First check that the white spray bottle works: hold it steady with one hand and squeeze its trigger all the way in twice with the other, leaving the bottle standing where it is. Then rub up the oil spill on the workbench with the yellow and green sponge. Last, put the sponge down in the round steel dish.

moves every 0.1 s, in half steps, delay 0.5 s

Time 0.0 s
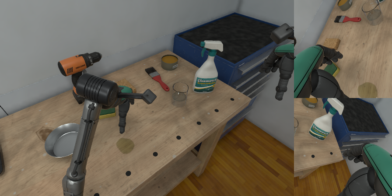C544 R583576344500600500515500599096t515488623i521606624m504606625r487607622l472604602e650570298 L480604339500600499486499401096t515512623i521394624m504394625r487393622l472396602e454621269

hold
R501504506501500504500 L503502508503498496500
R503512519503500510500e521502495 L506508525505496493500m500501500r500501500
R507522537506500517500e538504489 L509516546508494487500i500501500
R509532552506498525500e548512489 L515522565513490482500
R511542562507498533500e551536499 L519528580516488476500t500496501i500502501m500501500l500501500
R512546570511498536500e551562508 L523534590518486472500t500499500i500500501r500501500l500501501
R513550577511500538500e547568509 L525536595519486470500t500499500
R513550577510500540500e542572506 L525534595519486468500t500499500i500502500m500502500r500502500l500502501
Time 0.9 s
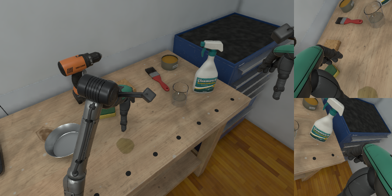C544 R583578347495600501515500599096t515488623i521606624m504606625r487607622l472604602e652570298 L480605343503600502488502401096t515512623i521394624m504394625r487394622l472396602e454622269

R511550574510500540500e538570502 L525526589519484468500t500500501i500501500m500501500r500501500l500501500
R512550572513498538500e532572501 L531520577517482468500t500499501m500502500r500501500l500501501
R511554574513498538500e524574502 L537512562513482468500m500501500l500501501
R513552579510500540500 L543500549511482467500r500501500
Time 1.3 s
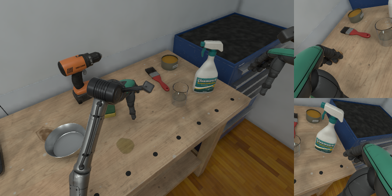C544 R584587361472596507514497599096t515488623i521606624m504606625r487607622l472604602e662577298 L485612361520597514498514401096t515510624i521396625m504395625r487395622l472396603e455624269

R513550579510500540500 L548484531507482467500i500496499l501500500
R511554574511500538500 L553476514503482466500i500495499m500501500l500499500
R509554574513500538500 L557464498499482465500i500497499
R509554576512500540500 L561458483495484467500t500499500i500497499
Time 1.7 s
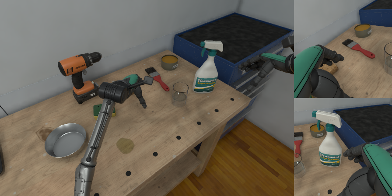C544 R586598377446583513514493599096t515488623i521606624m504606625r487607622l472604602e670592299 L492618379539588527514524404096t515510624i521401626m504397625r488396622l472398603e455623271

R508552572511500538500 L564452477495482467500i500500499r500501500l500501500
R507546566509500534500 L566448477494480469500t500499500i500498499m500501500l500498499
R506538553508500527500 L569450484494478471500t500498500i500498499r500502500l500501501
R506528539505500521500 L574454493498476473500t500499500i500497499r500501500l500498499
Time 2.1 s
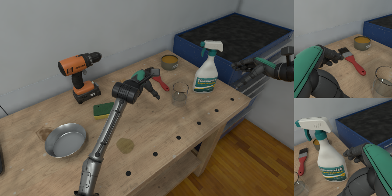C544 R587608394425564518515490598096t515488623i521606624m504606625r487607622l472604602e672606299 L503613386555575537533521408096t515509624i521399626m504398625r488397622l472398604e456622274

R502516525504502513500 L576462505502472476500t500498500r500501500l500503502
R501506510 L578466518503470480500i500497499m500501500l500499500
L577472527506468487500i500498499r500501500l500502501
L576478535507466491500t500495501i500497499m500502500r500502500l500502501
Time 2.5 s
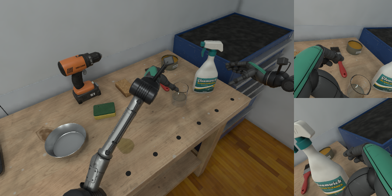C544 R588618408411542521517488598096t515488623i521606624m504606625r487607622l472604602e666619301 L517603382565563543549508413093t515508624i521402626m504398625r488398622l472397603e457621278

L573482541509464493500t499500500
L570486547509464495500i501498499m500502500
L564488544509466495500t500502500i501498499e590482562
L557490539508468497500t500501500e582478548
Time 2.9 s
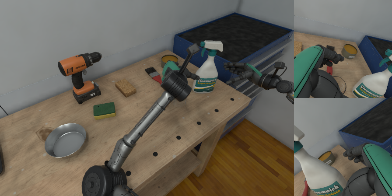C544 R588621413409534522518487597096t515488623i521606624m504606625r487607622l472604602e660624302 L533595385564551557567499426090t515505624i521402626m504399625r488399622l472398604e467625295

L546490531507474497500e568482534
L533492523505482497500i500496498
L518496513504490499500t500498500i500492498
Lt500493501i500495499m500502500
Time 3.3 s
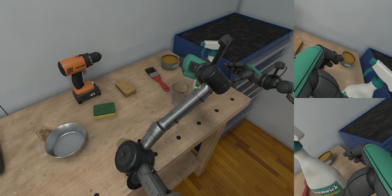C544 R588621413409534522519487597096t515488623i521606624m504606625r487607622l472604602e660624302 L548591395548545575584499446087t515505624i521404627m504401625r488401622l472402606e487625313

L500500500t500501500i500497498m500500501
Lt500502500m500499500
Li500501499m500499500
R493502503
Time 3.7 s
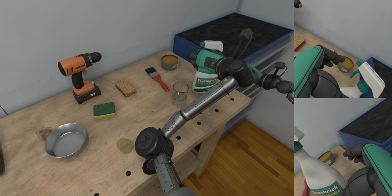C544 R588621413409534522519487597096t515488623i521606624m504606625r487607622l472604602e661624302 L557589401535541584592500461087t515505625i521405627m504402625r488401622l472402606e502621321

R481510507
R466516509
R454522513m500499500
R449524515t500503501i500498501r500499500l500499501
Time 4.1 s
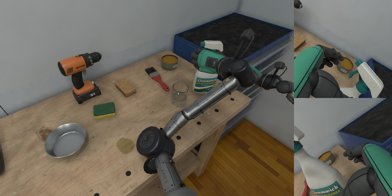C544 R588621413409534522519487597096t515488623i521606624m504606625r487607622l472604602e661624302 L557589402535540585592500462088t515504625i521401625m504401626r488401622l472402606e503620321

R447522514500502500500t500508502i500496501m500498500r500497500l500498501
R450520513t500502500i500499500m500499500
R452518511t500509502i500495501m500495500r500497500l500499501
R458516510t500498499i500500501m500498500r500499500
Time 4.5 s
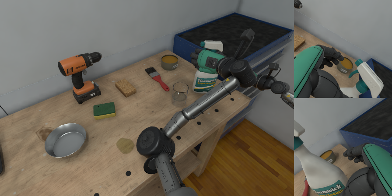C544 R583623414409534522518487597096t515488623i521606624m504606625r487607622l472604602e657625303 L557589402535540585592500462089t515505625i521401625m504401625r488401622l472402606e503620321

R464512509t500498500
R477506507
hold
hold
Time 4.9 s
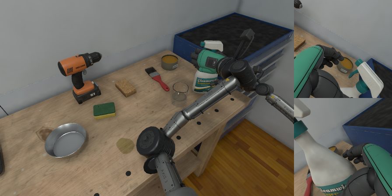C544 R572628417409534522519487597095t515493624i521603625m504605625r488604622l472602603e647625306 L557589402535540585592500462089t515505625i521401625m504401625r488401622l472402606e503620321

Rt500501500i500502499m500499500l500499500
Rt500506500m500494500r500494500l500495503
Rt500512500m500488500r500488500l500491504
Rt500512500m500488500r500488500l500489504
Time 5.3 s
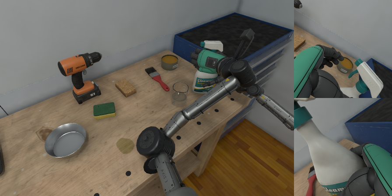C544 R566630419409534523519487597096t515491624i521602625m504602625r488603622l472601604e639624307 L557589402535540585592500462089t515505625i521401625m504401625r488401622l472402606e503620321

Rt500511500m500488500r500488500
Rt500512500m500488500r500488500l500490501
Rt500513500m500488500r500488500l500488500
Rt500512500m500488500r500488500l500490499
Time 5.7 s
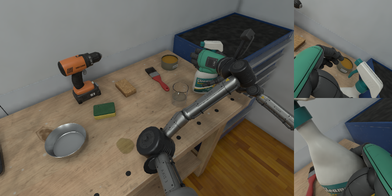C544 R566630419409534523519487597090t515495625i521601626m504599625r488600622l472597606e638624307 L557589402535540585592500462089t515505625i521401625m504401625r488401622l472402606e503620321

Rt500498500m500488500r500488500l500490500 Lt500501500l500499500
Rt500505499i500499500m500500499r500508500l500511500 L503504508t500500499
Rt500516498i500496501m500500499r500511500l500513500 L509512522t500501500i500501500r500501500l500501500
Rt501528496i500492502m500500499r500512499l500512499 L515520535t500499500i500502500m500501500l500501500
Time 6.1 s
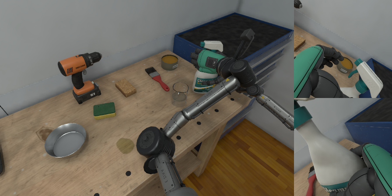C544 R566630419409534523519487597067t515510625i521601626m504583625r488584622l473584610e638624307 L557589402535540585592500462089t515505625i521401625m504401625r488401622l472402606e503620321

R502500500t501525496m500497499r500504499l500501500 L518526545t500493501i500505501m500503500r500503500l500502501
Rt500524496i500493501m500493499r500497500l501500500 L521528552500502500500t500499500i500501500m500501500l500500501
Rm500490498 L521526552t500492501i500505501m500502500r500503500l500502501
Rl500501500 L520520543t500501499i500501500m500502500l500498499e523492505
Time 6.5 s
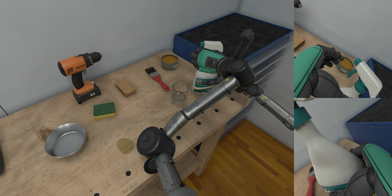C544 R566630419409534523519487597064t515509624i521598627m504577626r488580622l472583610e638624307 L557590403535540585592500462089t515505624i521401625m504401625r488401622l472401605e503620321

Ri500498500r500497500 L515514535t500497500m500501500l500501500
L511508522t500490501i500506501m500503500r500505500l500502501
R500500500 L505504509t501479501i500512501m500507500r500501500l499500500
Rt499521496m501489498r500502500 Lt501484500i500509500m500506500r500505500l499502501
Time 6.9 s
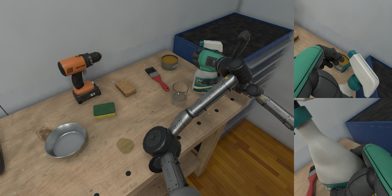C544 R566631419409534522519487597057t516514624i521593628m504580625r488586622l473589609e639624307 L561596413535541584592500461083t515502625i521405626m504403625r488403621l472403606e508622322

Lt500510498i500497499m500499500r500498500l499497499
Li499493499l500497499
Rr500498500 Lt499514499i499496499m500501500r500501500l500499500
Lt500493500i500499500m500508500r500508500l501508502
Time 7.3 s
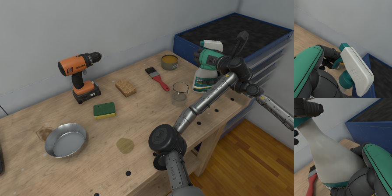C544 R566631419409534523519487597055t516515624i521591627m503580625r488582622l473588609e638624307 L564599419535541584592500461073t515495626i521408626m504406625r488407621l473408608e512620323

Lt500488500m500512500r500512500l500511502
Rt498521496r500501500 Lm500499500r500512500l500511501
Lt500491500r500512500l500511500
Lt500490500r500512500l500511500
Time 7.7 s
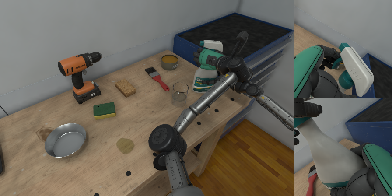C544 R566631419409534523519487597055t516515624i521591627m504581625r487584622l473588609e638624307 L564599419536541584592500461076t515498625i521406625m504407625r488406622l472405607e512620323

Lt500491500r500512500l500512500
Lt500491500r500510500l500510500
Lt500498500r500501500l500502500
Lt501490498i500508501m500505500r500480500l500480500
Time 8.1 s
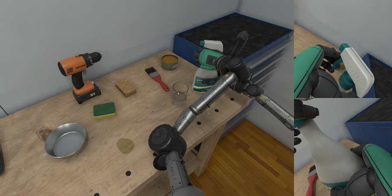C544 R566631419409534523519487597055t516515624i521591627m504581625r488583622l473588609e638624307 L564599419536541584592500461065t515488624i521406625m504410626r488419622l472418609e512620323

Lt502477493i499516501m500509499
Lt503468489i499520500m500511499
hold
Lt503468488i500520498m500510498r500503500l500503500
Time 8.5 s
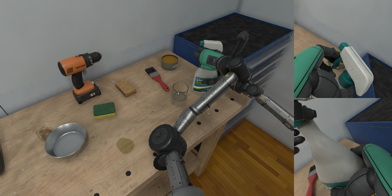C544 R566631419409534523519487597055t516515624i521591627m504581625r487583622l473588609e638624307 L564599419536541584592500461058t515479625i521406625m504408626r488433622l472431609e513620323

L496498499t502469488i500520498m500509498r500506500l500505500
Lt502469488i501520498m500509498l500505500
Li501517499m500507499
hold
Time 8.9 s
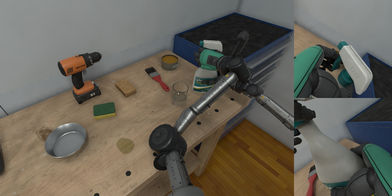C544 R566630419409534522519487597056t516515624i521592627m504581626r487583622l473588609e638624307 L565599419536541584592500461047t516475624i520411626m504414625r488412622l472411609e513621323

hold
hold
Lt501478493i500511500m500503499
Lt500493499i500503501m500501500
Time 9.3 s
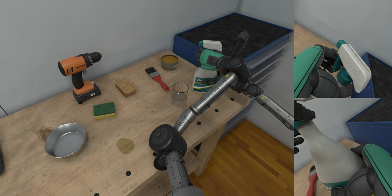C544 R566630419409534522519487597056t515516624i521592627m504581626r487583622l473588609e638624307 L565599419537540584592499460040t516472623i520416625m504419625r488418622l472416609e513621323

Lt500501500i500499500m500499500r500499500l500499500
Lr500498500l500498500
Lt500497499i500500499m500501500r500497500l500498500
Lt501496499i499500500m500501500r500497500l500497500
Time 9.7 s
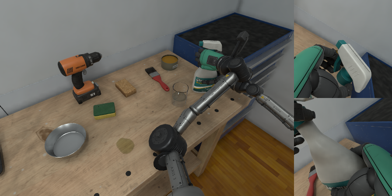C544 R566630419409534522519487597056t515516624i521592627m504581626r487583622l473588609e638624307 L565599419537540584592499460040t516472623i520416625m505419625r488418622l472416609e513621323

Lt500503499i500496500m500497499r500494500l501497500
Lt500515500i500492501m500492499r500490500l501494498
Lt500518500i501491501m499491499r500492500l500495498
Lt500514500i501495500m499492499r500497500l499495499
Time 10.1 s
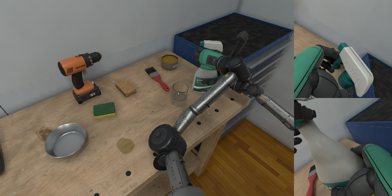C544 R566630419409534522519487597056t515516624i521592627m504581626r487583622l473588609e638624307 L564599419536540584592500461052t515480624i520412625m505414626r488417622l472415609e512621323

Rt498519496i501499500m500487497r500499500 Lt500504500i501501500m499499500r500502500l499498500
Li500505500m500504500r500504500l500501501
Li500505500m500506500r500503500
Li500505500m500506500
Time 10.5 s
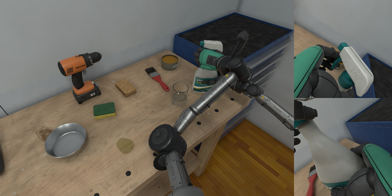C544 R566631419409534522519487597056t515516624i521592627m504581626r487583622l473588609e638624307 L564599419536541584592500461066t515488624i520405625m505408625r488408622l473410609e512620323

Rt498519497r500501500 Li500504500
Li500503500
Li500503500m500503500
Lm500504500
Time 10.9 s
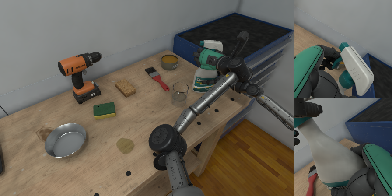C544 R566631419409534523519487597055t515516624i521592627m504581626r488583622l473588609e638624307 L564599419536541584592500461076t515496624i521405625m504406625r488409622l472407608e512620323

Rm501487497r500499500 Li500503501m500504501
Lt500496500m500501500r500503500l500503501
Lt500490500i500502500r500509500l500509501
Lt500487500i500499500m500499500r500512500l500512501
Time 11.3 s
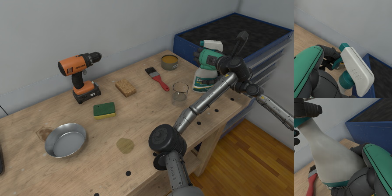C544 R566631419409534523519487597055t515516624i521592627m504581626r487584622l473588609e638624307 L564599419535541584592500461072t515496624i521409625m504409625r488410622l472408608e512620323

Lt500488500r500512500l500511500
Lt500490500r500512500l500509499
Lt500491500r500512500l500510500
Lt500491500r500507500l500510500
